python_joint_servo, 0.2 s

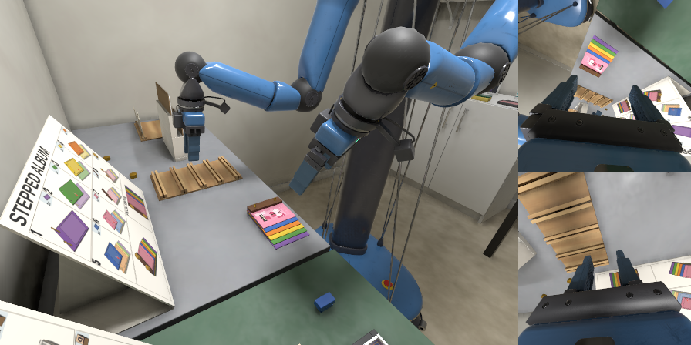R joints 63 6 104 1 -105 -9, 269 -578 138, 6 -9 -99, 81 59 0, 43. L joints -42 41 62 25 -100 -71, 450 -248 217, -26 -33 -91, 87 -49 -7, 94. Torso joints 732. Base. Camera 881 -275 458, -85 -15 -50, -19 98 2
right.servo_j([1.099, 0.113, 1.820, 0.014, -1.829, -0.153])
right.gripper.move(0.043)
left.servo_j([-0.739, 0.710, 1.082, 0.444, -1.745, -1.242])
left.gripper.move(0.094)
torso.move(0.732)
base.move(0.000, 0.000, 0.000)

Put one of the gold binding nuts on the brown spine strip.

right.servo_j([1.100, 0.106, 1.837, 0.014, -1.836, -0.154])
left.servo_j([-0.737, 0.698, 1.109, 0.446, -1.758, -1.239])
base.move(0.027, -0.044, -0.001)
